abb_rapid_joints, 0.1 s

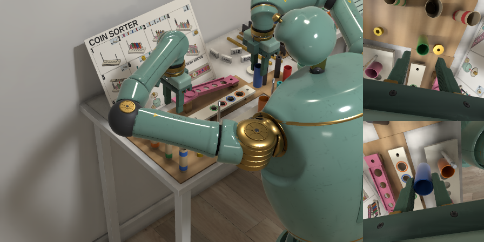R joints 121 32 -83 119 -113 119 138, 425 -99 155, 0 -1 -100, -100 0 0, 29. L joints 116 45 -86 113 141 -120 19, 490 189 124, 0 0 -100, 100 0 0, 44. Torso joints 178. Base. Camera -605 1068 1241, 59 -49 -64, -64 -77 0
T_ROB_R: MoveAbsJ [121.1,32.0,-83.3,119.2,-112.6,119.4,138.3], vmax, fine, tool0;
T_ROB_R: g_MoveTo 29.1;
T_ROB_L: MoveAbsJ [116.4,45.4,-86.4,112.8,141.5,-119.8,19.0], vmax, fine, tool0;
T_ROB_L: g_MoveTo 44.3;
Set_torso [178.4];
Set_base [0.0,0.0,0.0];

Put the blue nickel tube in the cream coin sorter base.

T_ROB_R: MoveAbsJ [120.0,26.7,-81.1,120.8,-112.4,119.1,145.5], vmax, fine, tool0;
T_ROB_R: g_MoveTo 26.8;
T_ROB_L: MoveAbsJ [116.4,45.5,-86.4,112.8,141.4,-119.8,19.0], vmax, fine, tool0;
Set_base [0.0,0.1,0.0];
